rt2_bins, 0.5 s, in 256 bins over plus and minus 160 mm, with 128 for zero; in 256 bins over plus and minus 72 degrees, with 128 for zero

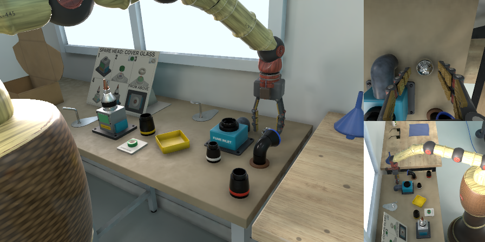R 703 -452 36, 1 0 -100, -14 -99 0, 68. Base. Camera -232 -583 515, 81 40 -43, 41 -91 -8

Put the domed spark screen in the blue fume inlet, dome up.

0 131 126 125 128 128 128 201 128 128 128
